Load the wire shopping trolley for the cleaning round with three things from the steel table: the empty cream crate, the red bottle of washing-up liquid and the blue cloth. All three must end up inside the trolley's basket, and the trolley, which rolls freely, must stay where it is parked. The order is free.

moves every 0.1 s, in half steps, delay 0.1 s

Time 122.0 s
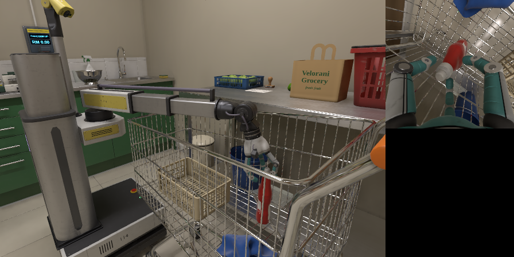C518 R564603422528594484437531571060t500462646i532519646m467519646e525545444

Rt500497500i503502500m497502500
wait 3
Rt500497500i503502500m497502500
hold
Ri502501500
hold
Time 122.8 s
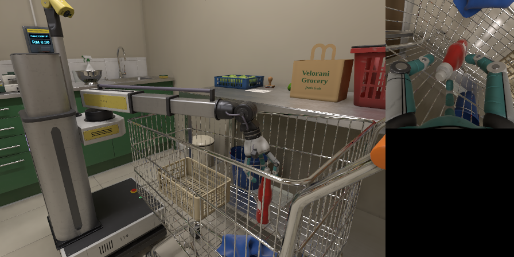C518 R564603422528594484437531571072t500456646i538522646m462522646e525545444

Rt500497500i503501500m498502500
hold
hold
Ri501501500
Rt500497500i502502500m497501500
Ri502502500
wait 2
Rt500497500i503501500m497501500
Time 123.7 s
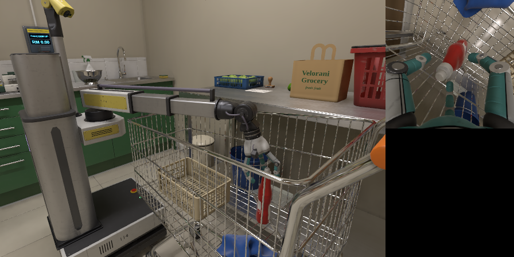C518 R564603422528594484437531571084t500450646i543525646m457525646e525545444

Ri503502500m497502500
hold
hold
Ri501500500
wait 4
R501500498
hold
hold
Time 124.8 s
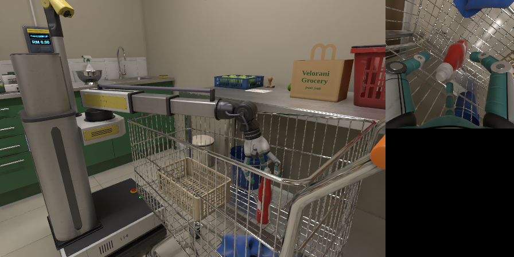C518 R564604421528595484437531571088t500448646i545526646m455526646e525545444

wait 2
R500494500
R500488500e502488501
R500480500e502480501
R502474501e502472501
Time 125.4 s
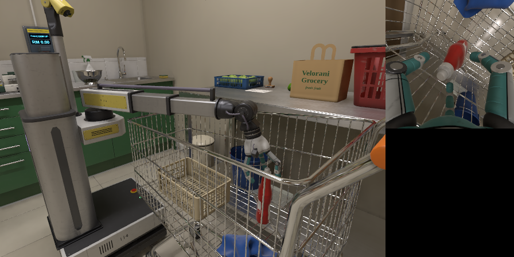C518 R564602421528595484437531571088t500448646i545526646m455526646e525543444

R502466501e502466501
R500460500e502460501
R500454500e499456502
R499448502e497454503
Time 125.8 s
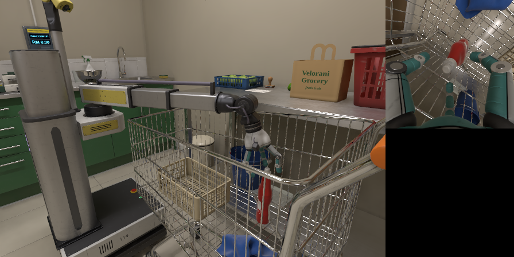C518 R564596421528595484437531571088t500448646i545526646m455526646e525538444

R499442502e495454503
R500440500e495454503
R501442498e499454502
R500442500502500504500e500454500
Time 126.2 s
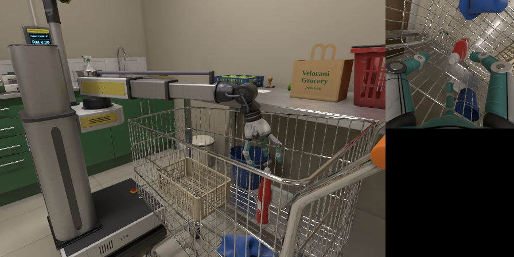C518 R564586422529594483437532571088t500448646i545526646m455526646e524528444

R500444500e500454500
R500442500e499454502
R500442500e499454502
R500442500e497454500
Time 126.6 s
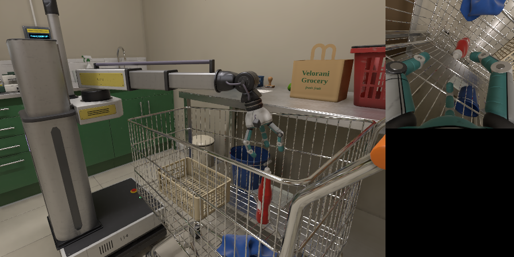C518 R564576421529594483437532571088t500448646i545526646m455526646e525518444

R500442500e499454502
R500442500e499454502
R500442500e497454500
R500442500e497454500
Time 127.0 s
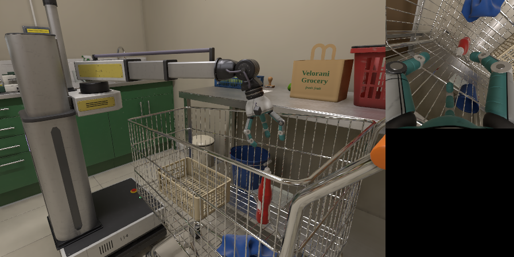C518 R564566421529594483437532571088t500448646i545526646m455526646e525508444

R500440500e496454502
R500444500e499454502
R500442500e499454502
R500442500e499454502
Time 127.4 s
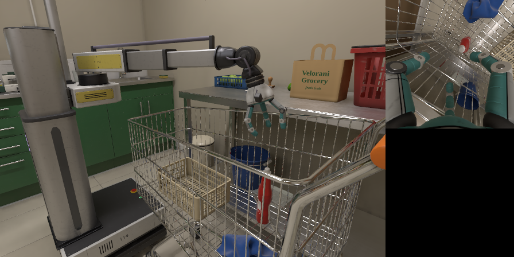C518 R564556421529594483437532571088t500448646i545526646m455526646e525498444

R499440502e496454502
R500440500e496454502
R500440500e499454502
R500442500e499454502
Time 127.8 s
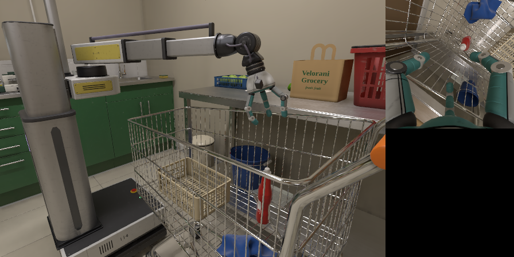C518 R564546421529594483437532571088t500448646i545526646m455526646e525488444

R500442500e499454502
R500442500e500454500
R500444500e499454502
R500442500e499454502
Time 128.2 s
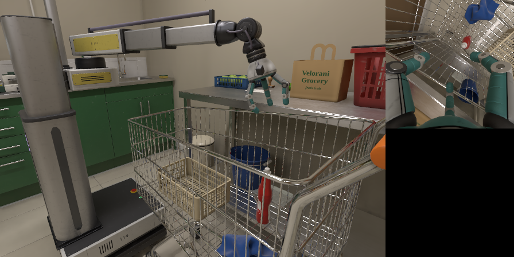C518 R564535421529594483437532571088t500448646i545526646m455526646e525475444

R500440500e497454500
R500440500e496454502
R500442500e499454502
R500442500e499454502
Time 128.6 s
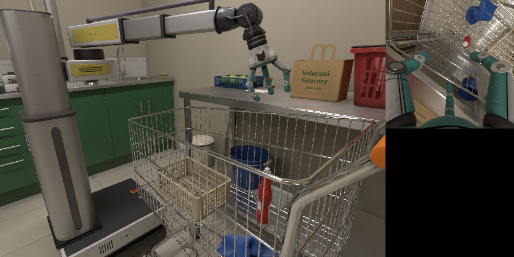C518 R564526421529594483437532571088t500448646i545526646m455526646e525468444

R500444500e499454502
R499442502e499454502
R500444500e499454502
R500446500e500454500
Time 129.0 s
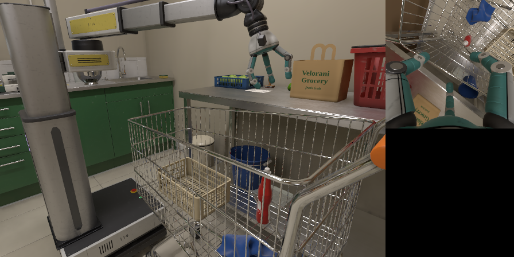C518 R564516421529594483437532571088t500448646i545526646m455526646e525458444

R500452500e504454498
R500460500e504458498
R500470500e501468498
R500480500e500480500
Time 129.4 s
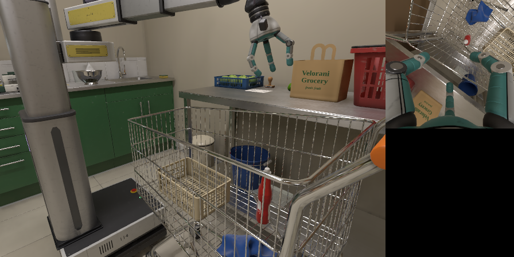C518 R564506421528595484437531571088t500448646i545526646m455526646e525447444

R500488500e499488502
hold
hold
hold
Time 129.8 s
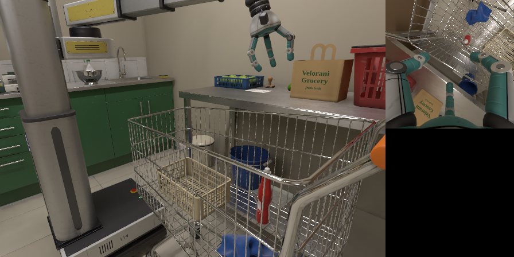C518 R564504421528595484437531571088t500448646i545526646m455526646e525445444

hold
hold
hold
hold
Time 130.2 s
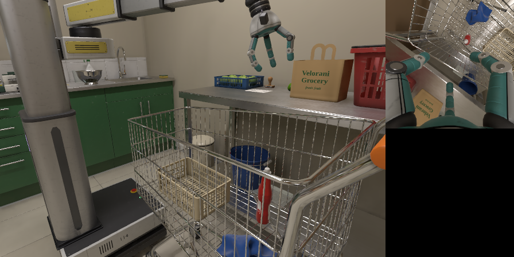C518 R564504421528595484437531571088t500448646i545526646m455526646e525445444

hold
hold
hold
hold
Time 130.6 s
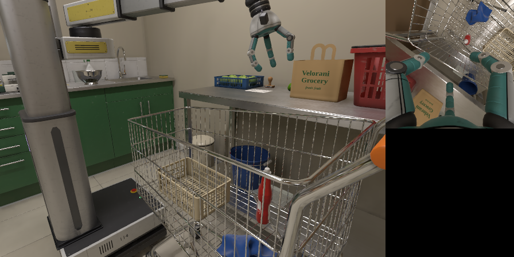C518 R564504421528595484437531571088t500448646i545526646m455526646e525445444

done
